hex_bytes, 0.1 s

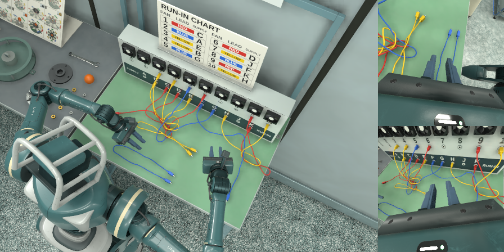R 166 1379 546, 1 53 85, 100 0 -2, 24. L -143 1487 612, 63 71 -31, -44 -1 -90, 24. Base. Camera 1593, 4 90 43, 100 -4 0

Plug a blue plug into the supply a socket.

7B889578C800800800C8D87181D9177927F8886C8F800800800
